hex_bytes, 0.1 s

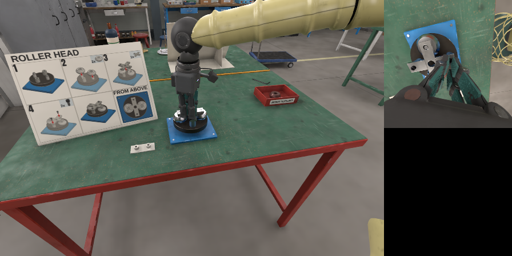R -12 342 496, 0 100 -1, -29 -1 -96, 8. Camera 1264, 0 64 77, 100 0 0

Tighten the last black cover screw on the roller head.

8067E08007FA80EAB1FFF
